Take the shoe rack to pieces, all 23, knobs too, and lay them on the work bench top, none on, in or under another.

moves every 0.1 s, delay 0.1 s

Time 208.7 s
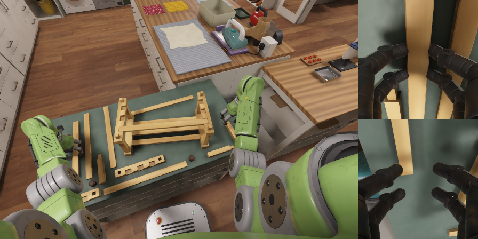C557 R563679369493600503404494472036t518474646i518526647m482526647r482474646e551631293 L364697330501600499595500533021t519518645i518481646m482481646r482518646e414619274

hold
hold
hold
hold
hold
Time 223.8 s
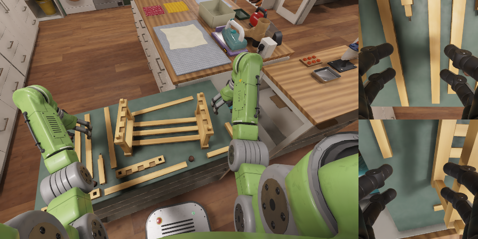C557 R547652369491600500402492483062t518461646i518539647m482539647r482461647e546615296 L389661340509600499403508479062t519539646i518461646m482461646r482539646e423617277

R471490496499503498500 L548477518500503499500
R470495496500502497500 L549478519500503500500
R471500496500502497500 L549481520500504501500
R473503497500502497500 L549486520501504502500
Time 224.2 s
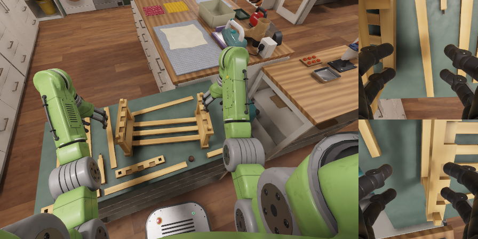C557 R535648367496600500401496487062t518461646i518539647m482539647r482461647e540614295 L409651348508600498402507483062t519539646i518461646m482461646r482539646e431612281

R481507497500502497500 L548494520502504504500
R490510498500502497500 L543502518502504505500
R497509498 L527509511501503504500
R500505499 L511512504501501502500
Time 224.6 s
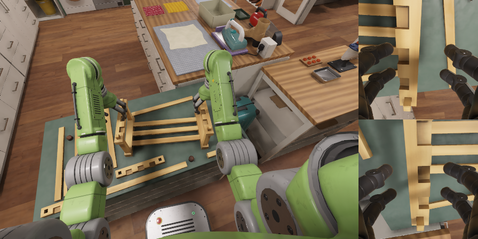C557 R528652367500600500400500490062t518461646i518539647m482539647r482461647e537617295 L428651357500600499401500490062t519539646i518461646m482461646r482539646e439614285

R500502499 L502508499
L499502498
R499499498
hold
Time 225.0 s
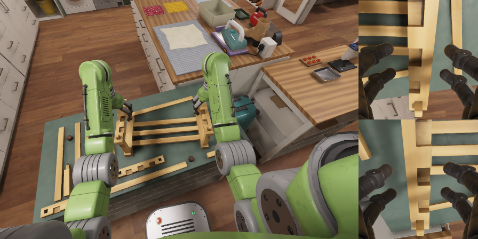C557 R528653367500600500400500490062t518461646i518539647m482539647r482461647e538617295 L429653357500600500401500490062t519539646i518461646m482461646r482539646e439616285

hold
hold
R501500499
R501500499
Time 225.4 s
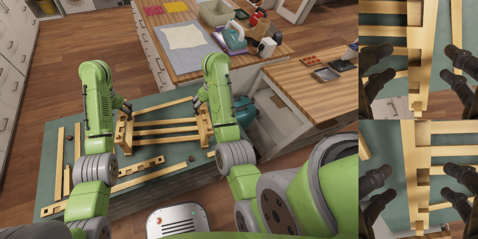C557 R528653367500600500400500490062t518461646i518539647m482539647r482461647e537617295 L429653357500600500401500490062t519539646i518461646m482461646r482539646e439616284

hold
hold
R500506499t500506500i500494500m500494500r500506500 L500506499t500495500i500505500m500506500r500494500
R500513500t500511500i500489500m500489500r500511500e500507501 L500513498t500489500i500511500m500511500r500489500e500506499
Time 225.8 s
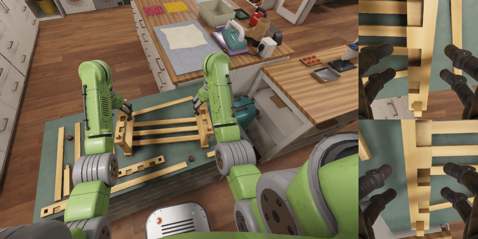C557 R528654367500600500400500490060t518462646i518538647m482538647r482462647e538618295 L429654357500600500401500489060t519538646i518462646m482462646r482538646e439617285

R500516500t500512500i500488500m500488500r500512500e500505498 L500516499t500488500i500512500m500512500r500488500e500506497
R500514499t500512500i500488500m500487500r500512500e500503497 L500515499t500489500i500512500m500512500r500488500
R500509498t500505500i500495500m500495500r500505500 L500509498t500489500i500511500m500511500r500489500
Rt500508498i500487497m500487496r500513497 Lt500492498i500512497m500512497r500487497
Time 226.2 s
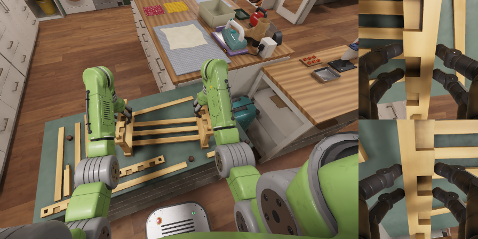C557 R528660367500600500400500490034t518476647i518525647m482525647r482475647e538620294 L429660357500600500401500489032t519524647i518476647m482475647r482524647e439619283

Rt500519493i500472489m500471488r500527489 Lt500481493i500527489m500528488r500472488
Rt500529486i500459478m500458477r500540478 Lt500471486i500541477m500542477r500459477
Rt500530485i500459477m500458477r500541477 Lt500471486m500541477r500459477
Rr500540478 Li500540478
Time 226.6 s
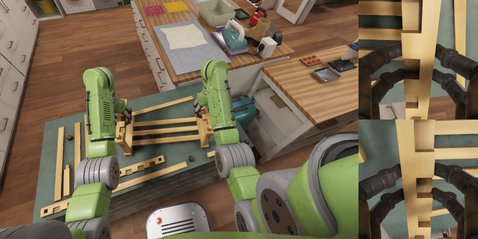C557 R528660367500600500400500490029t518478646i518523646m482523646r482478645e538620293 L429660357500600500401500489029t519522646i518477645m482477646r482522646e439620283

hold
hold
R500498499
L499498499
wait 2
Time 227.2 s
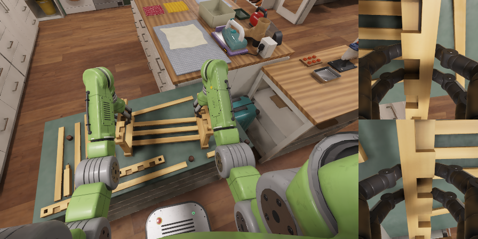C557 R528660367500600500400500490029t518478645i518523646m482523646r482478645e538620293 L428660357500600500401500490029t519522646i518477645m482477646r482522646e439619283

hold
R500492498 L500493498
R500485498e500486501 L500486498e500497502
R500479499 L501479499
R500475499 L501475499
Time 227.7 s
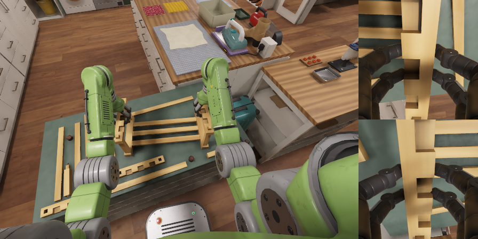C557 R528657367500600500400500490029t518478645i518523646m482523646r482478645e538616293 L428657356500600500401500489029t519522646i518477645m482477646r482522646e439618284

R500473499 L500473499
R500474499 L500474499
R500483498 L500483498
L500493498
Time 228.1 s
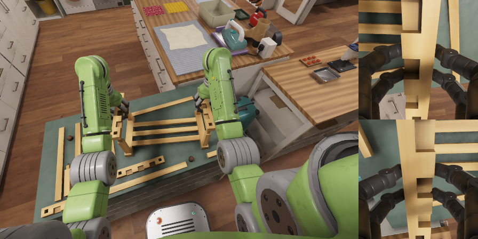C557 R528647367500600500400500490029t518478645i518523646m482523646r482478645e538610294 L428647357500600500401500489029t519522646i518477645m482477646r482522646e439611285

L500498499
hold
hold
hold
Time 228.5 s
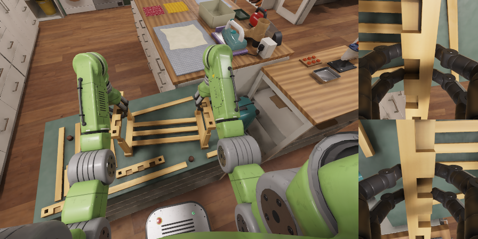C557 R528646367500600500400500490029t518478645i518523646m482523646r482478645e538609294 L428646357500600500401500490029t519522646i518477645m482477646r482522646e439611285

R501499499
L500500498
hold
hold
hold
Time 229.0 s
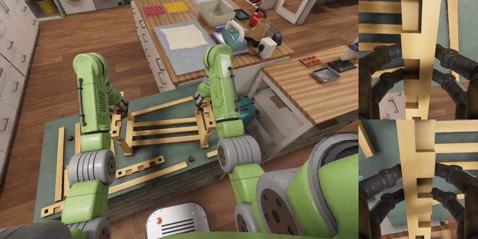C557 R528646367500600500400500490029t518478645i518523646m482523646r482478645e538609294 L428647356500600500401500489029t519522646i518477645m482477646r482522646e439611285

R508496500500499501500 L486495497
R517493501501498503500 L470492493499498500500
R525496503500497504500 L457497488499496500500
R530504506500496504500 L451504484499496500500
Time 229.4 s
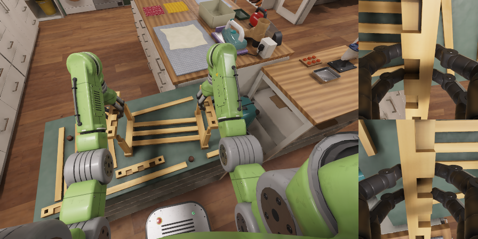C557 R532645368497600500401497488029t518478645i518523646m482523646r482478645e540608295 L420645355500600499401500488029t519522646i518477645m482477646r482522646e434609284

R531513510499495502500 L450513480499496499500
R528520512499496501500 L451519479499496499500
R525525512499496500500 L454523478499497499500
R523527512499497499500 L455524477500497500500
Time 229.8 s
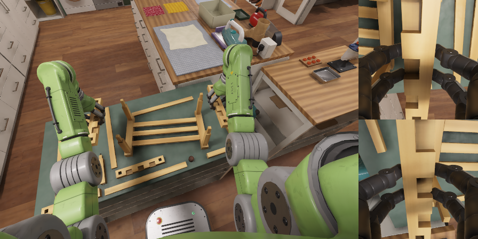C557 R545652372494600498402493482029t518478645i518523646m482523646r482478645e545612300 L399652347502600498402502482029t519522646i518477645m482477646r482522646e426614281

R522528512499497499500 L456526476500497500500
R521528512500497499500 L457526475500497500500
R520528512500497498500 L457526475500497500500
R520529512500497498500 L457526475500497500500
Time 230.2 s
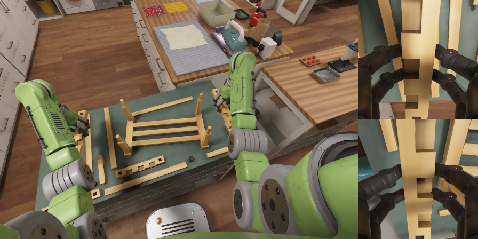C557 R554664378495600495403494478029t518478645i518523646m482523646r482478645e549616306 L380663337504600498403503478029t519522646i518477645m482477646r482522646e419620276

R520529513501497498500 L457525476500497501500
R520529513501497498500 L456524476500497501500
R520529512502498498500 L456524475
R520528512502497498500e508496512 L456524475501498501500
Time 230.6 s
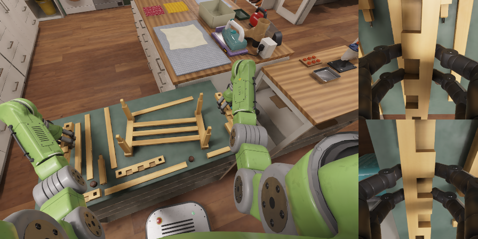C557 R563677383498600494404496473029t518478645i518523646m482523646r482478645e552618311 L361674327504600497404504474029t519522646i518477645m482477646r482522646e411623273

R521528512503497498500 L456523475501497502500
R520528511504497499500 L455522475501497502500
R514529506504497499500 L456523476501497503500
R508527503504498499500 L459524478502497504500
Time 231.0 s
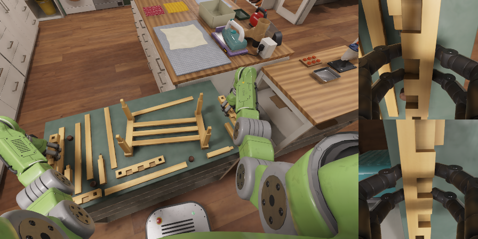C557 R572690389499600497405498469029t518478645i518523646m482523646r482478645e556617315 L342685317504600498405503470029t519522646i518477645m482477646r482522646e400622271

R503522500 L472528485502498503500
R500515499 L487529493501498502500
R500510499 L497523498
R500506500 L501512500
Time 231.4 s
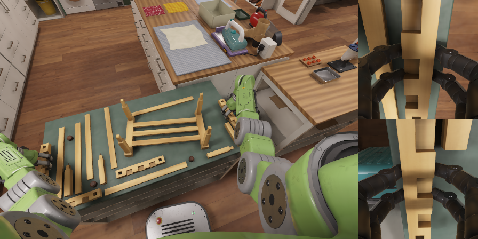C557 R573699389500600499405500467029t518478645i518523646m482523646r482478645e557619316 L332698312501600500406501467029t519522646i518477645m482477646r482522646e395622271

R501502499 L502504500
hold
hold
hold
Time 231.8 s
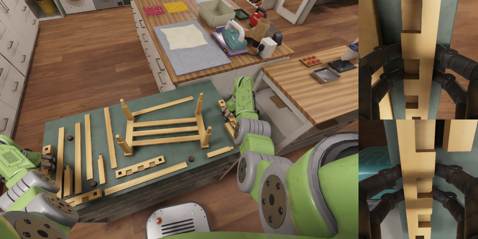C557 R573699389500600500405500468029t518478645i518523646m482523646r482478645e556619316 L332700312500600500406500467029t519522646i518477645m482477646r482522646e395622271

R500499499
hold
L501498500
hold
hold
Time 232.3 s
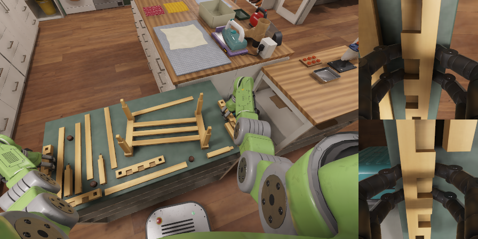C557 R573700389500600500405500468029t518478645i518523646m482523646r482478645e556619316 L332700312500600500406500467029t519522646i518477645m482477646r482522646e396622271

hold
Rt500515494i500477491m500477491r500522492 Lt500485495i500522492m500522492r500478492
Rt500499500i500499500m500499500r500501500 Lt500499500i500501500m500501500r500499500
Ri500501500m500501500r500499500 Lt500501500i500499500m500499500r500501500
Rt500499500i500501500m500501500r500499500 Lt500501500i500499500m500499500r500501500
Rt500499500i500501500m500501500r500499500 Lt500501500i500499500m500499500r500501500
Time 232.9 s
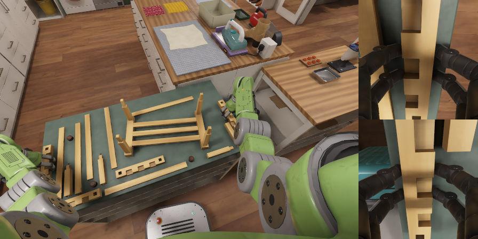C557 R573700389500600500405500468034t518475646i518525646m482525647r482475646e556619316 L332700312500600500406500467034t519525646i518475646m482475646r482525646e396622271

Rt500498500i500502500m500502500r500498500 Lt500502500i500498500m500499500r500502500
Rt500495500i500505500m500505500r500495500 Lt500505500i500496500m500495500r500505500
Li500496500
Lm500497500
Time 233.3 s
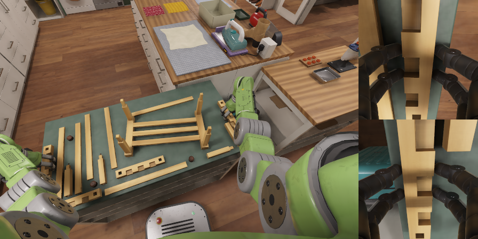C557 R573699389500600500405500468042t518471646i518529647m482529647r482471646e556619316 L332700312500600500406500467042t519529646i518471646m482471646r482529647e395622271

Rt500499501
Lr500501500
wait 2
R500489499t500497500i500503500m500503500r500497500 L501487499t500503500i500497500m500497500r500503500
R500478499501499500500t500495500i500504500m500504500r500495500 L501475500500501501500t500505500i500495500m500495500r500505500
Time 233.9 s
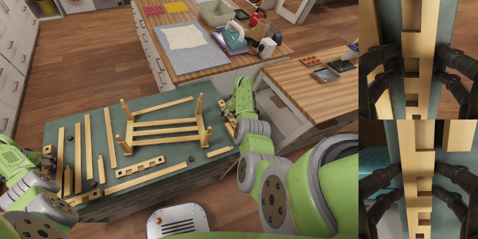C557 R573699389500600500405500468045t518470647i518531647m482531647r482470646e556619315 L332699312500600500406500467044t519530646i518470646m482470646r482530647e396622271

R500474498502496496500i500504500m500504500 L502474500499504506500r500504500
R499477496502493492500 L506481500498508510500
R497481494503490489500 L510487502498510513500
R495483493503489487500 L513490504497511514500
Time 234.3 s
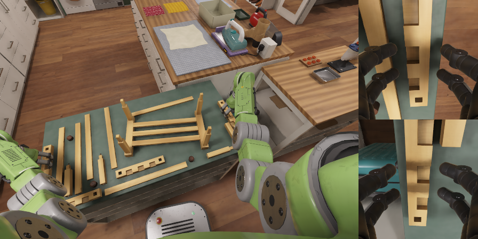C557 R572689389508600503408508461053t518465647i518534646m482534647r482465646e552621310 L333690313490599499404490474053t519535646i518465646m482465646r482534646e404627269

R493483491503488486500 L516492505497512515500
R492481489503488486500 L519492506497513515500
R492481486502488486500 L521493506496513514500
R492480485502488487500 L522493505496513514500
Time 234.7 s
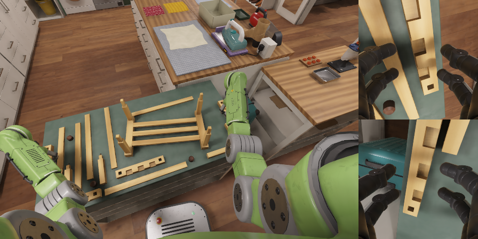C557 R570681385526596511420528447054t518465647i518535646m482535647r482465646e546625300 L339686316469595499405469493053t519535646i518465646m482465646r482535646e418634264

R492479483502487487500 L524493505496513514500
R492479482501487487500 L526493505495513514500
R492479481501487487500 L527493505495513514500
R491480480501487487500 L528494505495513513500
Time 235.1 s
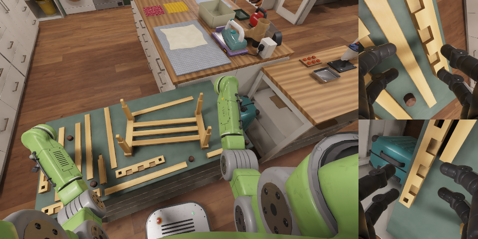C557 R566672379541589521438543434054t518465647i518535646m482535647r482465646e542628288 L349683318450586501414450513053t519535646i518465646m482465646r482535646e431639258

R491480478501487487500 L528495504495513513500
R491480477501487487500 L529495502495513513500
R492481476500487487500 L530496501495513513500
R492482475500486488500 L530496501495513513500
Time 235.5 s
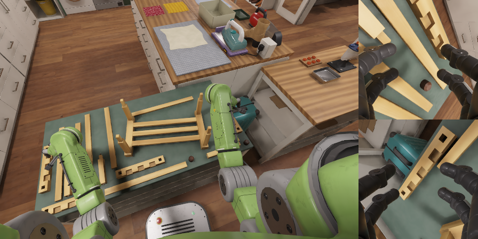C557 R562662369553579533465555424054t518465647i518535646m482535647r482465646e540629274 L362680320433574507432435534054t519535646i518465646m482465646r482535646e441642249

R492483474500486488500 L531496500494514512500
R492484473500486488500 L532496499494514512500
R492485473500486488500 L532497498494514512500
R492486473500486488500 L531498497494514512500
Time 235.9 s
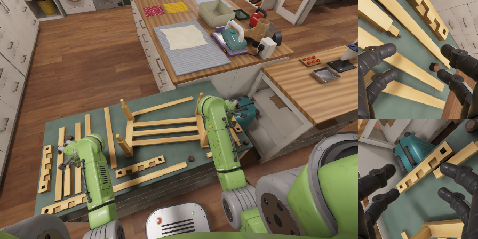C556 R558654358557569545491559420054t518465647i518535646m482535647r482465646e542630258 L375678321423562516453429552054t519535646i518465646m482465646r482535646e446643238

R492488473500486488500 L531498497494514512500
R492490473500486488500 L532498496494514512500
R492492472500486488500 L532498494494514512500
R492494472500486489500e523496466 L531499493494514511500
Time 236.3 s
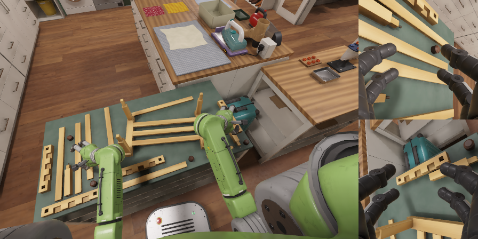C556 R555650349558560555515559421054t518465647i518535646m482535647r482465646e549628243 L387677320418551526476428565054t519535646i518465646m482465646r482535646e447643226

R492496473501486489500e526499469 L530499493494514511500e496499485
R492498475501486488500e529499473 L530500493494514511500e489494478
R492500476501486488500e531498477 L529500493495515512500e493493487
R492502477501486489500 L529501493494515512500
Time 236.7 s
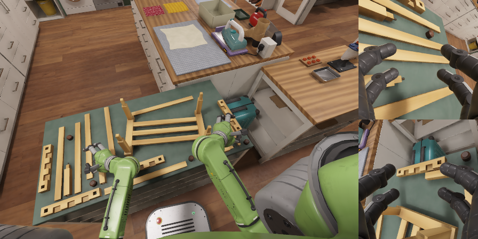C556 R551647337553549569544554428054t518465647i518535646m482535647r482465646e561626231 L401675318417538541505433574054t519535646i518465646m482465646r482535646e442640217

R492504479501486489500 L528500492494515511500
R491506480502486489500 L527500492495514511500
R490508482502486489500 L526501493495514512500
R490510484502486488500 L525501494495514512500
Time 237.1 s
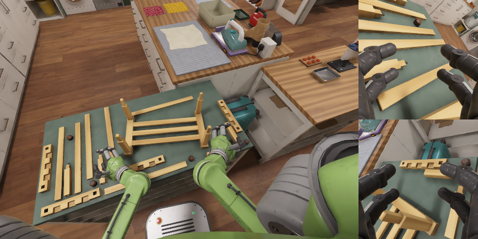C556 R547649330546540580563548440054t518465647i518535646m482535647r482465646e578623229 L412675315421529554529441575054t519535646i518465646m482465646r482535646e433638212

R490513487503486488500 L523501495495514512500
R489515489504487488500 L522501495496514512500
R489517492504487488500 L520501496496513513500
R488518494504487488500 L518500498496513513500
